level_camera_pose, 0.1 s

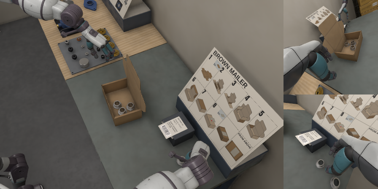R 202 1109 468, -17 98 13, 62 0 78, 46, tips 22 25 153, 30 91 154, 5 91 155. L -212 1044 999, 12 99 -5, -92 13 38, 48, tips 21 -23 153, 30 -92 155, 6 -93 155. Base. Camera 1201, 0 81 59, 100 0 0
R550777367483598513562500578046t500500500i500500500m500500500 L447761500512599495408513538048t500500500i500500500m500500500 B500500500

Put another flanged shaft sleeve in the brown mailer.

R550778367484598513562500578046 L447761500512599495409513538049m500501500
